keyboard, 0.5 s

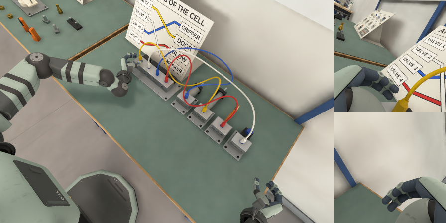R 335 569 53, 19 43 88, 95 13 -27, 30, tips 12 18 104, 20 61 105, 5 61 105, -8 34 56. L -97 659 613, 70 21 68, 70 0 -72, 30, tips 13 -18 105, 20 -61 105, 5 -61 105, -8 -34 55. Base. Camera 738, 6 89 45, 100 -7 0

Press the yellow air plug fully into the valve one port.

R> x1 L> a79 r46 s15 k7 e13 j4
